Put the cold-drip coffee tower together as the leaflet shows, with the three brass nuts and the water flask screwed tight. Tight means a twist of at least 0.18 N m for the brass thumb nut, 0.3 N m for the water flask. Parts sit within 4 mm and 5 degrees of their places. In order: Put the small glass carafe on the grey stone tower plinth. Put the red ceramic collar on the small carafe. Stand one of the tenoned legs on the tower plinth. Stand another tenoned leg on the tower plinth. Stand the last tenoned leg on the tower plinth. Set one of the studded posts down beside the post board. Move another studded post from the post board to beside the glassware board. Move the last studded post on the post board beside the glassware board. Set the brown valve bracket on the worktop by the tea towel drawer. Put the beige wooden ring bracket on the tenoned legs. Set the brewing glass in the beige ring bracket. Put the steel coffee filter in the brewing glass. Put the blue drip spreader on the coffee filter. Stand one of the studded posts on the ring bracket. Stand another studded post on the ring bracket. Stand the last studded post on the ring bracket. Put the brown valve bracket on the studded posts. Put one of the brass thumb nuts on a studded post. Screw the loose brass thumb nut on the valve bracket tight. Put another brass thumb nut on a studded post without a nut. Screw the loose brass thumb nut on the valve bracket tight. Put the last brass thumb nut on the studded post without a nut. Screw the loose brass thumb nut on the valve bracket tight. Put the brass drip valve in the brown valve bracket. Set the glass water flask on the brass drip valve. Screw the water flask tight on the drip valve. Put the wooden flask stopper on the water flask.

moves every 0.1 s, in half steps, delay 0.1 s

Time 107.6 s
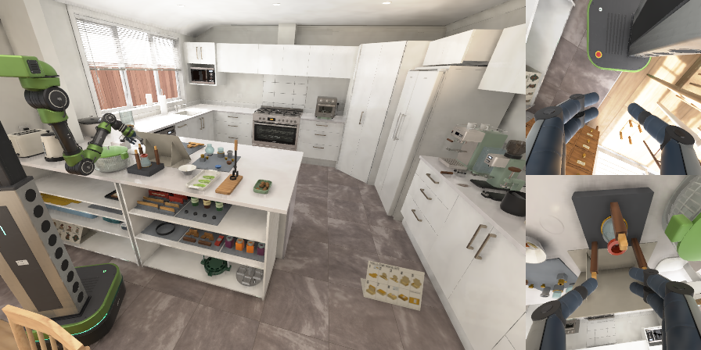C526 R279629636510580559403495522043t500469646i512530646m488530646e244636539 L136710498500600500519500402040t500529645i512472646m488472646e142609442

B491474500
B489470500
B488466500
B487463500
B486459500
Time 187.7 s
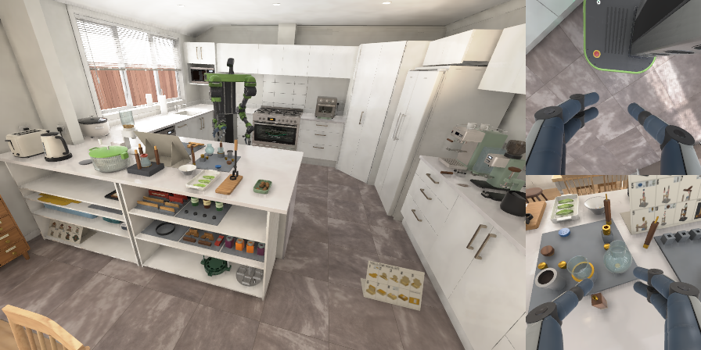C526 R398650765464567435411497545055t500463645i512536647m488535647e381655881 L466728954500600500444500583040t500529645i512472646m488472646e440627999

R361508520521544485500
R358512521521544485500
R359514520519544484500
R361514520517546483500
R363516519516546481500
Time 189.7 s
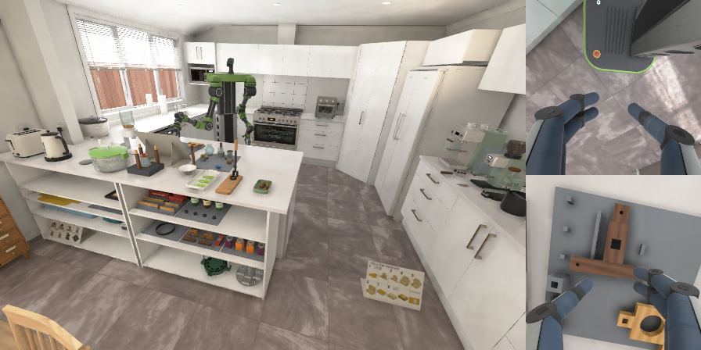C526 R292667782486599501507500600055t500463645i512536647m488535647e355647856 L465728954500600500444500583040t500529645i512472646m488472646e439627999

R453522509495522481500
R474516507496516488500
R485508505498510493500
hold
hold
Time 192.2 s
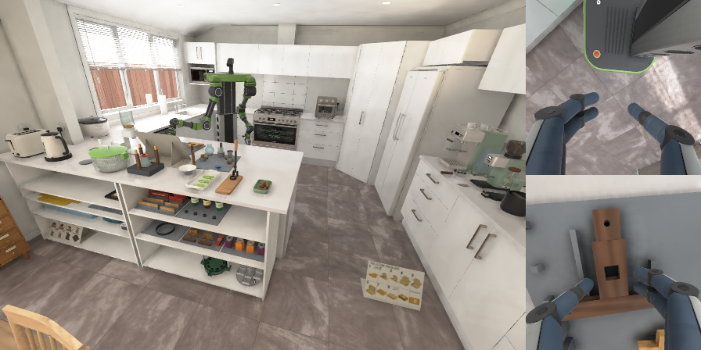C526 R283684784500600500530500595055t500463645i512536647m488535647e351646858 L465728954500600500444500583040t500529645i512472646m488472646e439627999

Rt500505500i500495500m500495500
Rt500505500i500495500m500495500
Rt500505500i500495500m500495500
Rt500505500i500495500m500495500
Rt500503500i500498500m500498500
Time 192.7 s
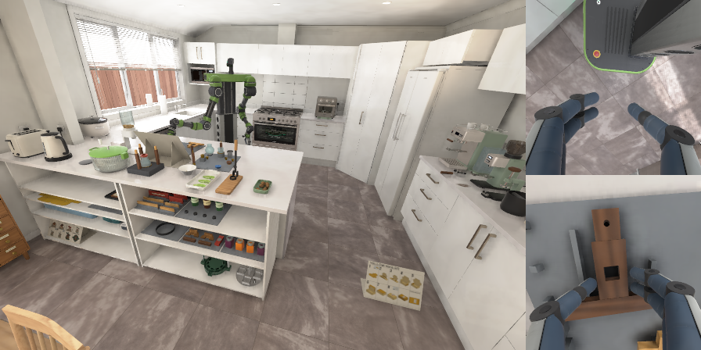C526 R283684784500600500530500595045t500469645i512530647m488530647e351646858 L465728954500600500444500583040t500529645i512472646m488472646e439627999

Rt500512497i500491498m500490498
Rt500519494i500486496m500485496
Rt500514496i500490497m500488497
Rt500508498i500492498
R502502501t500503500i500499501m500493499
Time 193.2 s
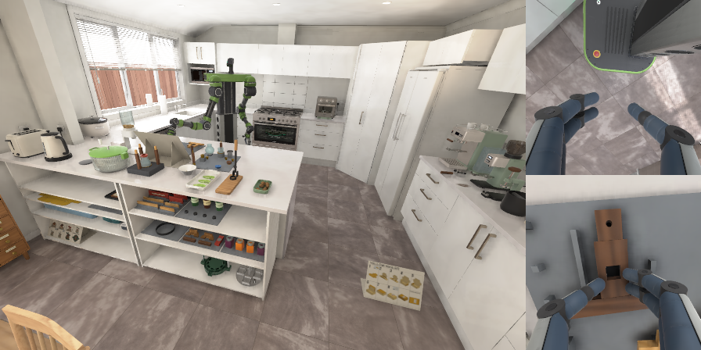C526 R283683784500600499530501595024t500480643i512519644m488524646e351646858 L465728954500600500444500583040t500529645i512472646m488472646e439627999

Rt500501501i500503502m500496500
R502500501t500502500i500501501m500494499
R502486501t500509497i500495498m500489496
R502470501t500510497
R499452502t500510496i500495498m500488496
R501444503t500511496i500497499m500486496
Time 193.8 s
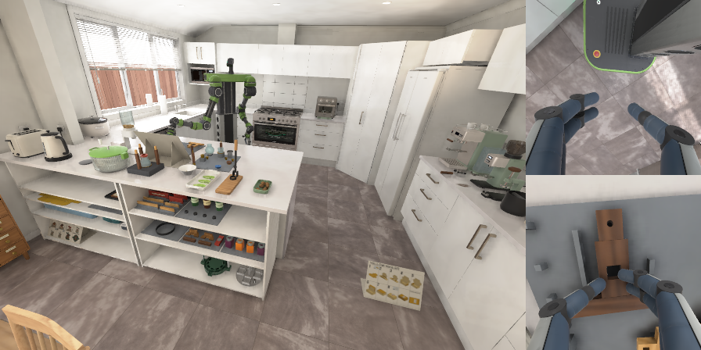C526 R283681784500600499530500595021t500481643i512514643m488525646e351646857 L465728954500600500444500583040t500529645i512472646m488472646e440627999

R501456503
Rt500511495i500498499m500484495
Rt500512495i500498499
Rt500512495i500497499m500482494
Rt500512495m500481494
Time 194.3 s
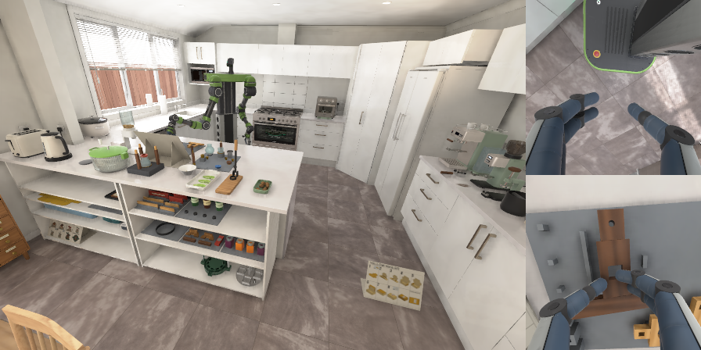C526 R283675784500600500530500595019t500483642i512511642m488526647e349645856 L465728954500600500444500583040t500529645i512472646m488472646e439627999

Rt500513495
Rt500514494i500498499m500480493
R502508501t500515494m500479493
R502518501t500515493i500498499m500478492
R504528500t500516493i500498500m500477492
R504532500i500498500m500476492
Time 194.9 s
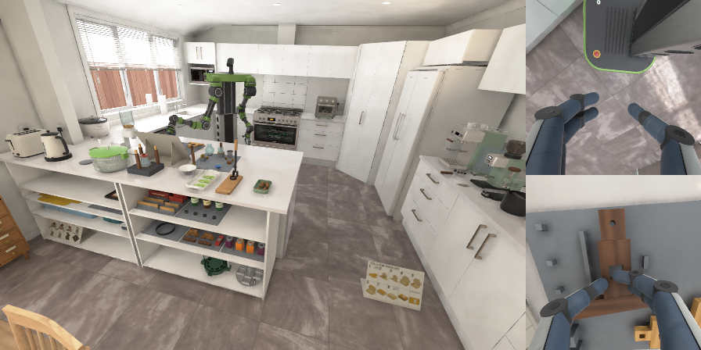C526 R283676784500600500530500595017t500484642i512508641m488527647e349645856 L465728954500600500444500583040t500529645i512472646m488472646e439627999

R504534500t500516492i500498499m500475491
R504532501
R502524501t500508497i500506502m500482494
R502512501t500491503i500520506m500496498
Rt500479504i500528506m500507499
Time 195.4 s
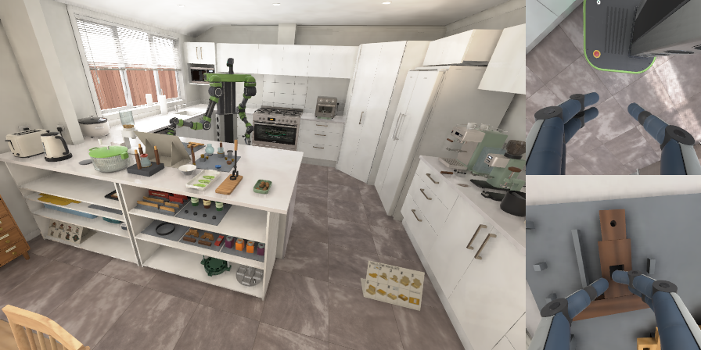C526 R283683784500600500530500595017t500484642i512509642m488528647e351646857 L465728954500600500444500583040t500529645i512472646m488472646e439627999

Rt500478503i500523504m500511500
Rt500483501i500514501m500510500
Rt500494500i500506500
Rt500499500m500501500
Rt500501500
hold
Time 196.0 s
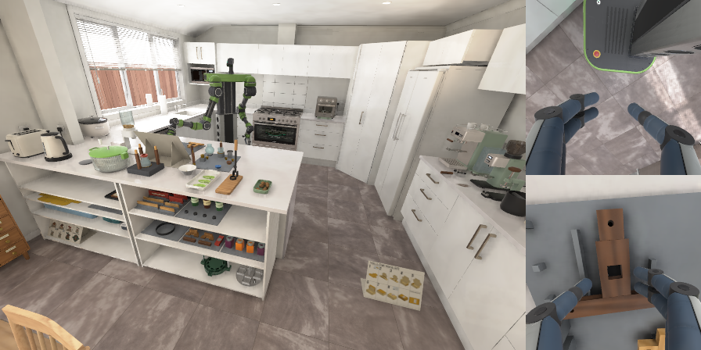C526 R283683784500600500530500595057t500462645i512536647m488536646e351646857 L465728954500600500444500583040t500529645i512472646m488472646e439627999

hold
R502502507490500498500
R500508511480502496500
R500514511480502496500
R502516507
R503514503
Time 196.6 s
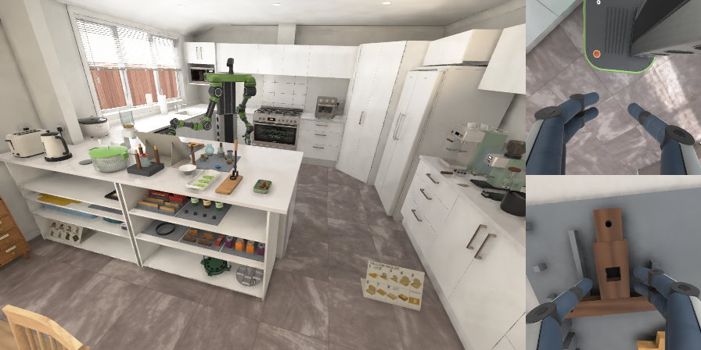C526 R283684785502600491531508595057t500462645i512536647m488536646e352647860 L465728954500600500444500583040t500529645i512472646m488472646e439627999

hold
R502504501
Rt500504500i500496500m500496500
Rt500508500i500493500m500494500
Rt500508499i500493499m500494499
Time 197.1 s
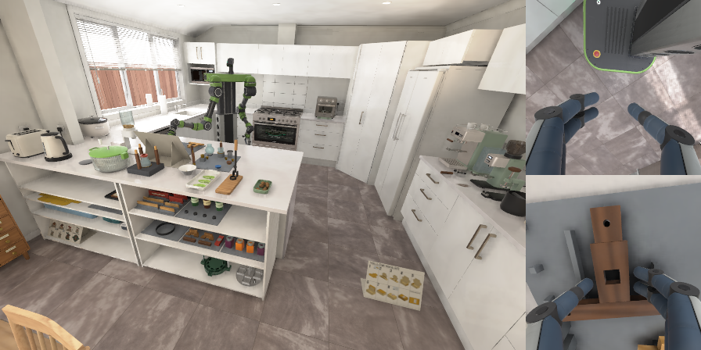C526 R283686785502599490531509595054t500464645i512535647m488535647e353648861 L465728954500600500444500583040t500529645i512472646m488472646e440627999

Rt500519495i500485497m500485497
Rt500529489i500476493m500476493
Rt500529488i500476493m500476493
Ri500476493m500476493
Rt500526490i500477493m500477493
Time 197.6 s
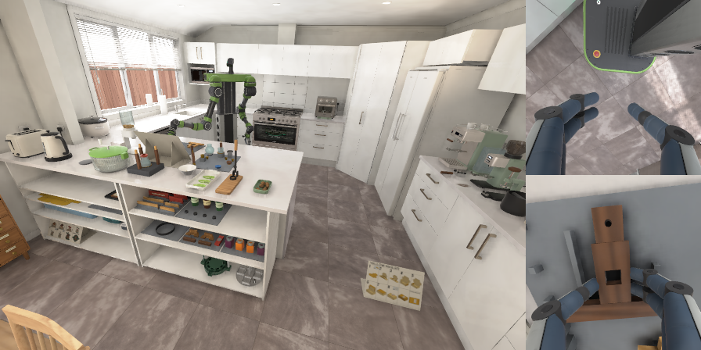C526 R283686785502600490531509595038t500473644i512528646m488528646e353648861 L465728954500600500444500583040t500529645i512472646m488472646e440627999

Rt500525491m500478494
Rt500524491i500478494m500479494
R502496501t500526490i500477493m500477493
R502486501t500528490i500476493m500476493
R502476501t500528489i500476492
R502462501506500502500
R502454501512500503500
R503452499514500503500
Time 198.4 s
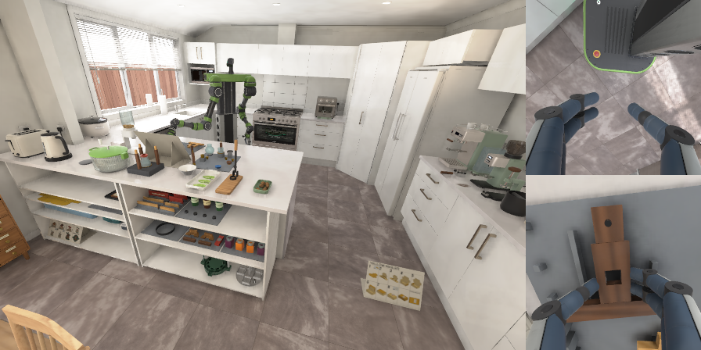C526 R283684785502600491531508595038t500473644i512528646m488528646e352647861 L465728954500600500444500583040t500529645i512472646m488472646e439627999

R501458498514500503500
R503472499510500502500
R502480501508500501500
R504488501
hold
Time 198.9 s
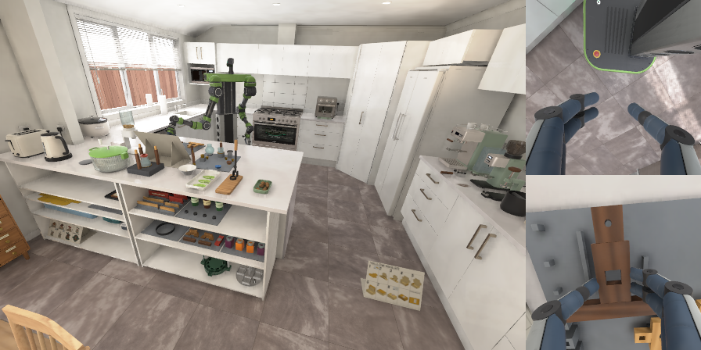C526 R283677785500600499531501595038t500473644i512528646m488528646e350646857 L465728954500600500444500583040t500529645i512472646m488472646e439627999

hold
R502496501
hold
hold
R507472494500494500500
R514444486500484500500
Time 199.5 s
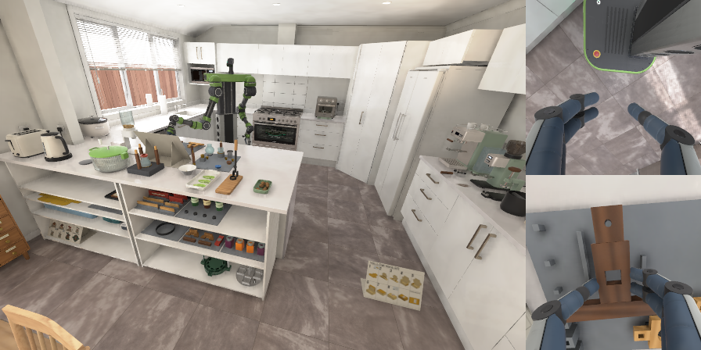C526 R283676785500600500530500595038t500473644i512528646m488528646e350645857 L465728954500600500444500583040t500529645i512472646m488472646e439627999

R523416468500472500500
R533402455500464500500
R540396443500458500500i500475492m500475492
R541396439501456498500
R539398438501456498500
